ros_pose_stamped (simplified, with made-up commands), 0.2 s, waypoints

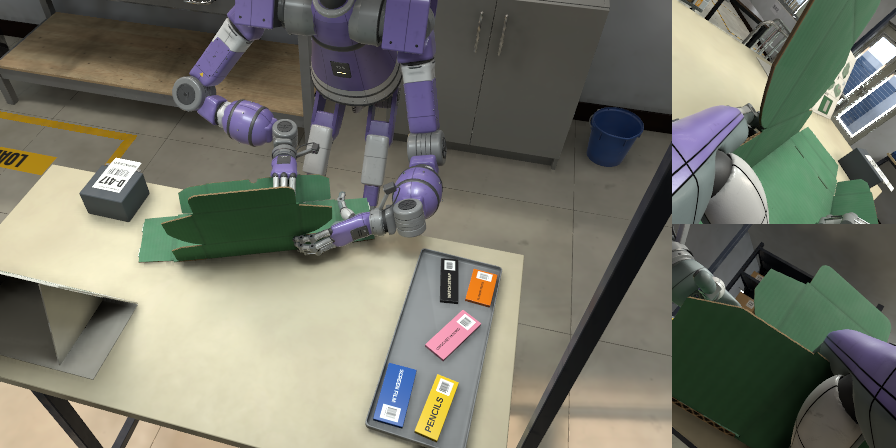R 441 -22 822, 71 22 -67, 64 20 74, 37, tips 15 12 125, 21 63 125, 4 64 125, -12 62 122. L 497 66 876, -41 -89 -20, -91 39 11, 96, tips 15 36 106, 21 -130 106, 4 -130 108, -13 -131 105. Base. Camera 1414 398 1916, -64 -20 -74, -28 96 -2
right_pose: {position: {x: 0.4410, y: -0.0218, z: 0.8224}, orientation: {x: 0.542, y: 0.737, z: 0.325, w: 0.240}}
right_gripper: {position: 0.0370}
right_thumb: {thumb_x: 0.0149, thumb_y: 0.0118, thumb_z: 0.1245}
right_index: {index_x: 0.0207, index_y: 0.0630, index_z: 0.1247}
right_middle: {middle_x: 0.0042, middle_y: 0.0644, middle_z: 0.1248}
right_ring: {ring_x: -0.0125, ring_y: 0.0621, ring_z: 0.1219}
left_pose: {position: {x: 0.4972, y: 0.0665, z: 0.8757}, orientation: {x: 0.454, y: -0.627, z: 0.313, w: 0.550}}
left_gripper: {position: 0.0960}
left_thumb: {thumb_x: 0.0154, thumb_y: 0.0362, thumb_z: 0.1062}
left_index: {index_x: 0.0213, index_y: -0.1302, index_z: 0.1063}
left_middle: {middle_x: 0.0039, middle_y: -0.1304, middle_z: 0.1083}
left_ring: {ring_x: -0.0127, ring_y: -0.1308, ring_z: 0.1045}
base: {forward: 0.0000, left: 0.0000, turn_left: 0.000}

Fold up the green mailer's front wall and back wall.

right_pose: {position: {x: 0.4442, y: -0.0218, z: 0.8224}, orientation: {x: 0.543, y: 0.736, z: 0.324, w: 0.241}}
right_gripper: {position: 0.0219}
right_thumb: {thumb_x: 0.0154, thumb_y: 0.0170, thumb_z: 0.1245}
right_index: {index_x: 0.0207, index_y: 0.0639, index_z: 0.1247}
right_middle: {middle_x: 0.0041, middle_y: 0.0642, middle_z: 0.1248}
right_ring: {ring_x: -0.0125, ring_y: 0.0628, ring_z: 0.1219}
left_pose: {position: {x: 0.4872, y: 0.0635, z: 0.8678}, orientation: {x: 0.454, y: -0.630, z: 0.310, w: 0.548}}
left_thumb: {thumb_x: 0.0158, thumb_y: 0.0369, thumb_z: 0.1061}
left_index: {index_x: 0.0211, index_y: -0.1290, index_z: 0.1072}
left_middle: {middle_x: 0.0030, middle_y: -0.1299, middle_z: 0.1084}
left_ring: {ring_x: -0.0126, ring_y: -0.1304, ring_z: 0.1044}
base: {forward: -0.0003, left: 0.0000, turn_left: 0.000}
